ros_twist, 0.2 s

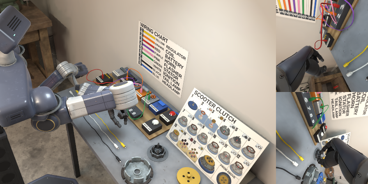R 424 -203 119, 3 -64 -77, 100 7 -2, 8, tips 15 31 124, 15 63 125, 7 44 74, -10 40 66, -21 39 60. L 417 258 118, 2 64 -77, -100 -2 -4, 7, tips 14 -31 124, 15 -63 126, 6 -44 74, -10 -40 66, -21 -39 59. Base. Camera -101 -1022 1114, 46 62 -63, 82 -57 4

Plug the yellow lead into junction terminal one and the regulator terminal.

right_twist: {linear: {x: -0.060, y: -0.066, z: -0.147}, angular: {x: -0.64, y: -0.17, z: -0.15}}
right_gripper: {position: 0.008}
right_thumb: {thumb_x: 0.000, thumb_y: 0.000, thumb_z: 0.000}
right_index: {index_x: 0.000, index_y: 0.000, index_z: 0.000}
right_middle: {middle_x: 0.000, middle_y: 0.000, middle_z: 0.000}
right_ring: {ring_x: 0.000, ring_y: 0.000, ring_z: 0.000}
right_little: {little_x: 0.000, little_y: 0.000, little_z: 0.000}
left_twist: {linear: {x: -0.041, y: -0.005, z: -0.146}, angular: {x: 0.67, y: 0.00, z: 0.02}}
left_gripper: {position: 0.007}
left_thumb: {thumb_x: 0.000, thumb_y: 0.000, thumb_z: 0.000}
left_index: {index_x: 0.000, index_y: 0.000, index_z: 0.000}
left_middle: {middle_x: 0.000, middle_y: 0.000, middle_z: 0.000}
left_ring: {ring_x: 0.000, ring_y: 0.000, ring_z: 0.000}
left_little: {little_x: 0.000, little_y: 0.000, little_z: 0.000}
cmd_vel: {linear: {x: 0.000, y: 0.000}, angular: {z: 0.00}}
